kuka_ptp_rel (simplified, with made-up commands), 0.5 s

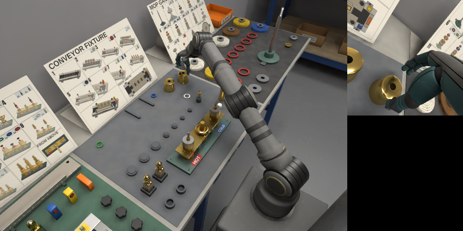R joints 13 53 -40 41 42 58 -18, 627 -277 70, 0 1 -100, 92 -39 0, 59, tips 12 3 105, 20 75 105, 6 76 105. Torso joints 353. Base. Camera 85 541 779, 41 -56 -72, -81 -59 -1

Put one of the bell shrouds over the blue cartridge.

PTP_REL {A1 -2.09, A2 -1.19, A3 0.94, A4 7.32, A5 0.08, A6 -5.69, A7 -2.68}
GRIP(59.8)
